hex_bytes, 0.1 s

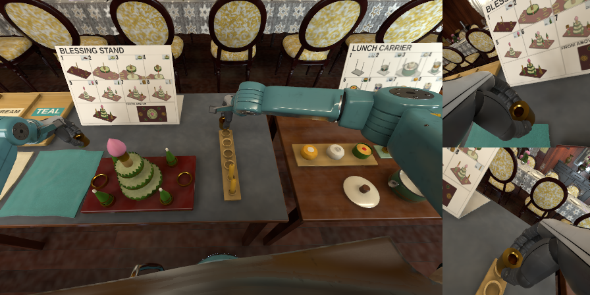R 14 490 459, -21 98 0, -2 -1 100, 32, tips 15 24 124, 22 72 125, 4 71 125. L -486 505 390, 21 97 13, 52 0 -85, 32, tips 15 -24 124, 21 -71 125, 4 -71 125. Base. Head -8 55. Camera 609, 0 82 57, 100 0 0

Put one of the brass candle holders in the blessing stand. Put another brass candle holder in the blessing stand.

8947578138198007BED0F8008008008008008008008008007F188F7F37DD7FB89CD19800800800800800800800800800800800800800800
